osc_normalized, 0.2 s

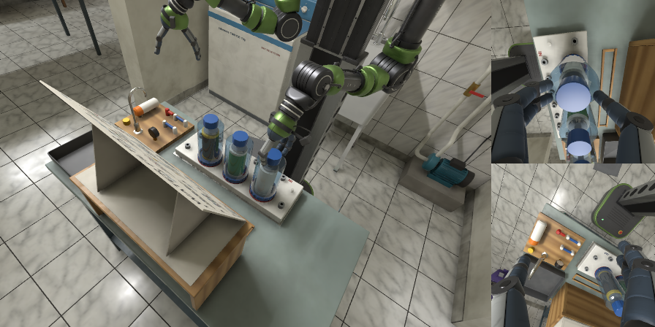R 319 -420 305, 0 0 -100, -61 79 0, 126, tips 0 -75 145, 12 74 146, -12 74 146. L 433 97 231, 0 0 -100, 99 -15 0, 60, tips 0 39 145, 12 -38 147, -12 -38 147. Base. Camera 907 275 750, -57 -32 -76, -60 79 12

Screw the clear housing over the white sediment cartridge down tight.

[0.000, 0.000, 0.000, 0.000, 0.000, 0.000, -1.00, 0.000, 0.000, 0.000, 0.000, 0.000, 0.000, 0.000, 0.000, 0.000, -0.002, -0.004, 0.000, 0.001, 0.001, 0.278, 0.03, 0.000, 0.000, 0.000, 0.000, 0.000, 0.000, 0.000, 0.000, 0.000, 0.000, 0.000, 0.000]
